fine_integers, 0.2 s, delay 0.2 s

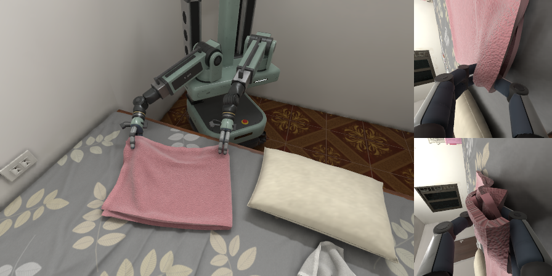R 383 -670 68, 90 -35 -27, -25 10 -96, 8, tips 0 -15 146, 12 8 147, -12 12 147. L 548 -304 57, 69 -47 -54, -45 31 -84, 5, tips 0 8 144, 12 -13 146, -12 -15 147. Camera 1067 -612 775, -63 28 -73, 39 92 1
38326,-67024,6785,-11662,17106,-12997,827,0,-1532,14591,1151,791,14728,-1152,1219,14723,54767,-30417,5658,-11281,21462,-11661,461,0,770,14443,1151,-1288,14639,-1151,-1514,14692

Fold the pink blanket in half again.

35056,-65490,4816,-11982,17282,-12582,0,0,-373,14146,1151,-203,14307,-1152,314,14362,51484,-28908,2482,-11649,22580,-10590,0,0,-1748,12885,1152,866,13618,-1152,831,13631
